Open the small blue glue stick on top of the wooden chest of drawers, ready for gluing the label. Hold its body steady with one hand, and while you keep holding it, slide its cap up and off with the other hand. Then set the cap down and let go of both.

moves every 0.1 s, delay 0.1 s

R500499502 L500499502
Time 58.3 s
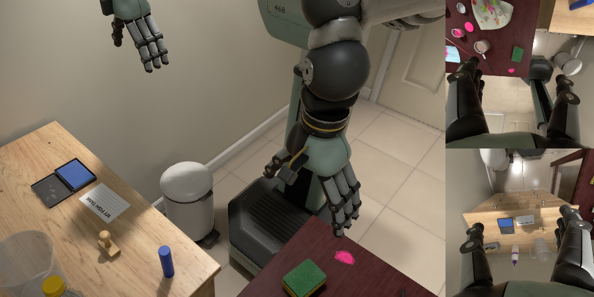C543 R453599444500600500572500430126t500425645i523574647m500574647r477574647e456523518 L536613347500600500428500570126t500576645i523426647m500426647r477426647e602535381

Li500498499r500498499
Li500490495r500490495
R501500501 L501499501i500486493r500486493
Li500480489r500480489
Li500485491r500485491
Li500487491r500487491
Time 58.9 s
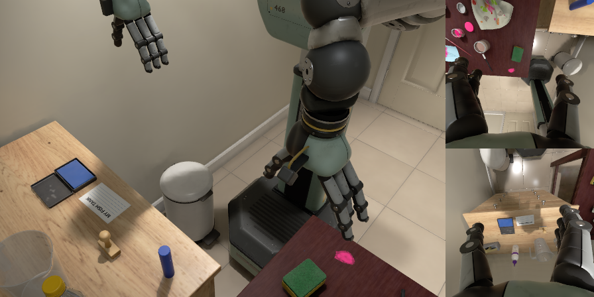C543 R453599444500600500572500430126t500425645i523574647m500574647r477574647e456523518 L536613347500600500428500570126t500576645i523406636m500426647r477406636e602535381

Li500491493r500491493
hold
hold
Ri500503499r500503499
Ri500511495r500511495
Ri500517491r500517491
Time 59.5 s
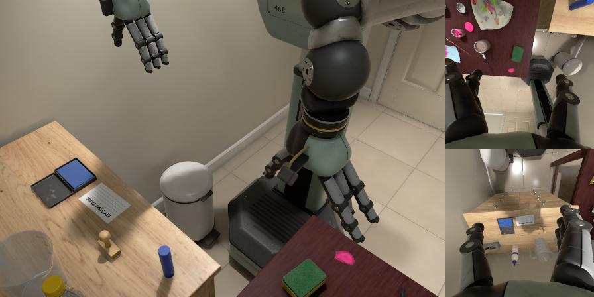C543 R453599444500600500572500430126t500425645i523577645m500574647r477577645e456523518 L536613347500600500428500570126t500576645i523399630m500426647r477398630e602535381

Ri500521487r500521487
Ri500516489r500516489
Ri500511492r500511492
Ri500507495r500507495
Ri500505496r500505496
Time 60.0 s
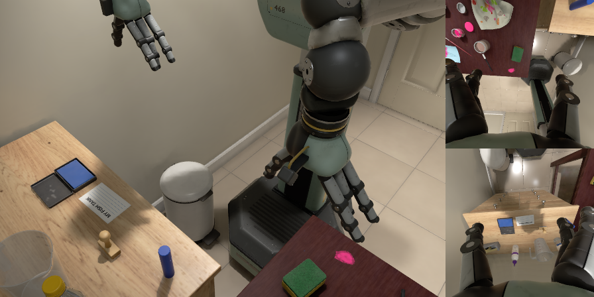C543 R453599444500600500572500430126t500424645i523599632m500574647r477599632e456523518 L536613347500600500428500570126t500576645i523399630m500426647r477398630e602535381

hold
R501501498500502499500t500503501m500496501 L498502501499501501500t500498501i500499499m500504502r500499499
R503504491499505498500t500506502i500499501m500491503r500499501e505498490 L494506501499503503500t500494502i500501501m500510503r500501501
R504507485499508498500t500501500i500502498m500499500r500502498e508496486 L492510500499504505500t500499500i500499499m500501500r500499499e503501499
R504508482499509497500t500504502i500502498m500494502r500502498e508498483 L490511500499504506500t500495502i500500499m500507502r500500499e504498501
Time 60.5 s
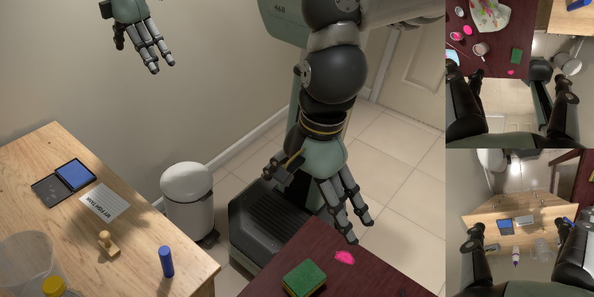C543 R454601440502600500567498425123t500428646i523600632m500568648r477600632e458523515 L533616347496600499431498572123t500572646i523399631m500432649r477399631e603536381

R505509481499510496500t500499499i500503497m500503498r500503497e507501483 L490511500498505507500t500501499i500498498m500497498r500498498e505502499
R505509480498511496500t500501500m500499500e507503482 L489513500498505507500t500499500i500498498m500501500r500498498e506508496
R504510479498511496500t500507502i500501499m500489503r500501499e504507482 L489514500498505508500t500493502i500499499m500511502r500499499
R504511478498512496500t500499499i500503497m500501499r500503497 L487515500498506508500t500501499i500497497m500498499r500497497
R505512477498513496500t500501499m500500498 L487515500498507509500t500499499m500499498
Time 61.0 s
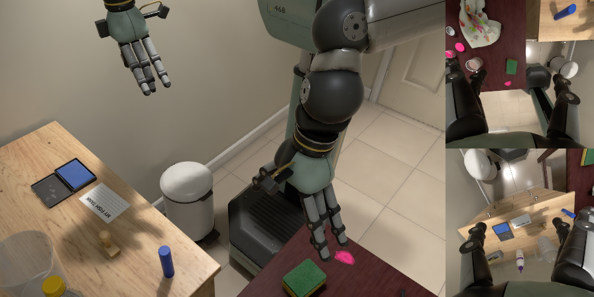C543 R456606428510599497549492413114t500431647i523598633m500563650r477598633e460525506 L527623346483598497439492579114t500569647i523401633m500437649r477401633e607539379

R505512477499513496500t500501498i500504496r500504496 L486515500498507509500t500499498m500497497e508520491
R505512476498514495500m500499499 L486517500498507509500e508524490
R506512475498514495500t500504499m500498499 L486517500498507510500t500496499m500503499
R505514475498515495500t500504499m500496499 L485517501498507510500t500495500m500504500
R505514475498516495500t500504500 L485517501498508510500t500496501m500506502
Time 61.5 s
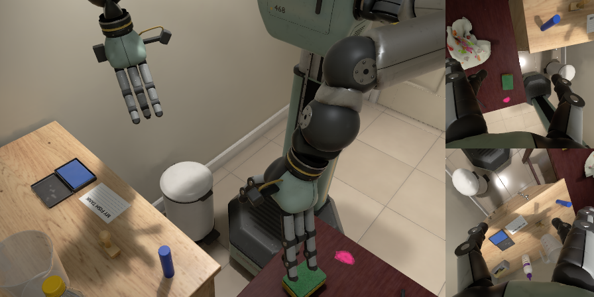C543 R459612415516598492527488405113t500433645i523598633m500564647r477598633e459532498 L520632346468595497451486586113t500566645i523401633m500436646r477401633e611548375

R504515476498516494500t500503500m500496500 L484517501498508510500t500489502i500499499m500517503r500499499
R504515477498516494500t500503500m500497500 L485516501498508511500t500499500i500496496m500503500r500496496
R505515477498516494500t500503500m500495500 L485517501497508511500t500499499i500496496m500500499r500496496
R506514477497516495500t500503500 L486517501497508511500t500500499m500497498
R506515477497517495500t500503500m500495500 L486517501497508511500t500498499m500501499
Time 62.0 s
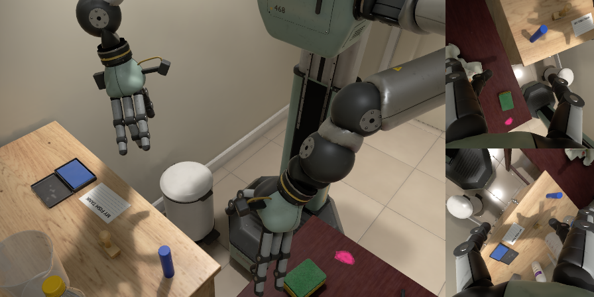C543 R461621400523596483496484401102t500438645i523598633m500558646r477598633e459543489 L511642345450587500468482593101t500562646i523402633m500443648r477402633e615557373

R505515479498517494500t500503500 L487517501498508511500t500495499m500503499
R505515479498517494500t500503500m500495501 L486517502498508512500t500495499m500504499
R505514480498517494500t500504500 L486517502497508512500t500496500m500503500
R505514482498517494500m500495500 L487517502497508511500t500497500m500504500
R504514483497517494500t500504500 L487516502498508511500t500497500e490513498
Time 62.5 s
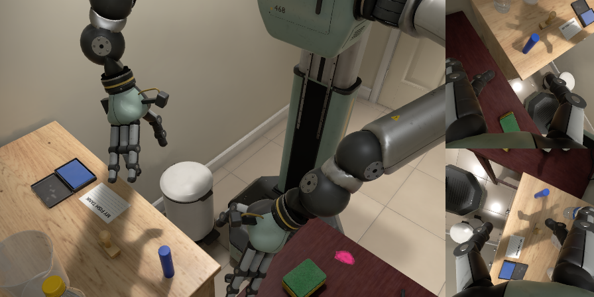C543 R464629388526593473463483409092t500443645i523598633m500552647r477598633e458554484 L503651345434575505486481597091t500556645i523402633m500448646r477402633e616567371

R504514484497516495500t500504500m500496500e501517494 L486515503498508511500t500497500m500505500e484505497
R504514484498516495500t500504500m500497500 L487514502498508511500t500496500e481505498
R505513484498516494500t500506500m500495500 L488514502498508511500t500496500m500505500e480510498
R504514486498516494500t500504500 L490515502497508510500t500496500e479514498
R503512487498516495500t500506500m500495500 L489513503497508510500t500496500m500504500e479517499
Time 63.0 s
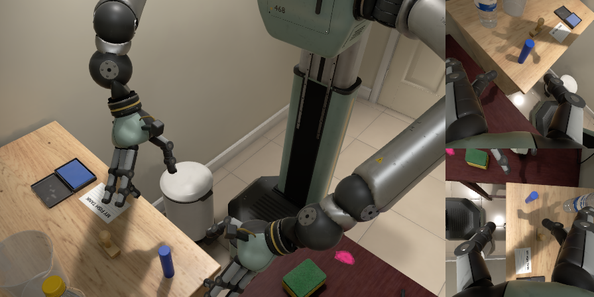C543 R466637378525589462435486425080t500448645i523598633m500546647r477598633e458564481 L495660346422561514505484599081t500552645i523402633m500454646r477402633e609571370

R503512489498515495500t500503500 L489513503498507510500t500496500m500503500e480522499
R503513490498515495500t500506500m500496500 L491513503498507510500t500496500m500504500e482525500
R503510490498514495500t500503500m500497500 L492510503498507510500t500496500m500504500e482528502
R504511491498514495500t500503500m500496500 L492511504498507509500t500496500m500504500e482529503
R504510491498513496500t500503500e504520496 L492510503498506508500t500496500m500503500
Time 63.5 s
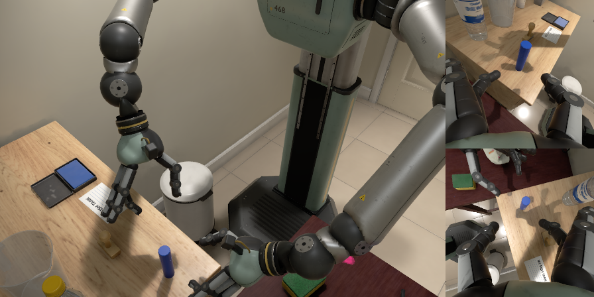C543 R467644370521585452415492448069t500454645i523598633m500540647r477598633e458574480 L489667347415546525523490597069t500547645i523402633m500459646r477402633e598584371

R503510493499512496500t500503500m500496500e505520494 L491508503498506508500m500504500
R503509495499512496500t500504500e504520496 L493508504498505508500t500496500
R502507495498511496500t500504500m500497500e503519497 L494507504499505508500t500495500m500503500
R502508496499510497500t500504500e505518498 L494507503499505507500t500495500m500502500
R502507496499509497500t500505500m500498500e506516496 L495506503499504506500t500495500m500503500
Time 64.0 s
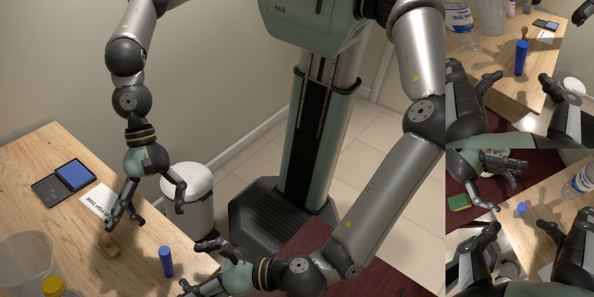C543 R468649366517583446406497466061t500458645i523598633m500537647r477598633e458582479 L486671348412536532533496594061t500542645i523402633m500463647r477402633e593596373

R502506497499508497500t500505500m500498500e505514498 L496505503499504505500t500495500m500502500
R501504499499506498500t500502500m500497500e504511498 L498502503499502504500t500494500i500497497m500509499r500497497
Rt500507499i500503498m500489498r500503498e504506497 L499501503499501502500t500489498i500500499m500518496r500500499e491513506
Rt500502500i500505496m500499500r500505496 L500498502t500499500i500495496m500501500r500495496e492507504
R501498502i500504496m500502500r500504496 Lm500493501
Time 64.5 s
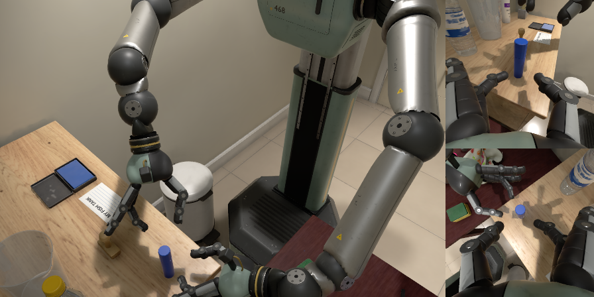C543 R469652364514582444403500476048t500464645i523599632m500530646r477599632e459588479 L484674348412530536538500593039t500533644i523404635m500476645r477404635e589607377

Rm500505501
Ri500502498r500502498
Ri500502498r500502498
L500498503
R500498503 L500497504
L501497504
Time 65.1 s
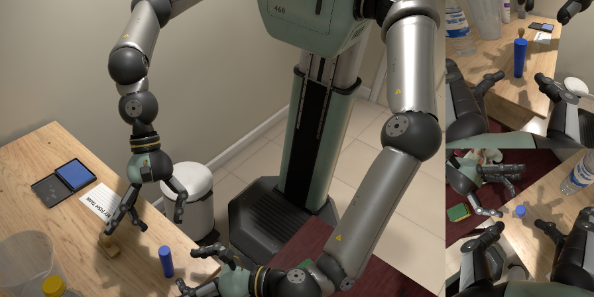C543 R469652364514582444403500476052t500464645i523599632m500534647r477599632e459588479 L484674349412530536538500593052t500536645i523398630m500466646r477398630e588607377

R500498503
Ri500503498r500503498
hold
Ri500504496r500504496 L500498502t500499500m500501500
L498498503
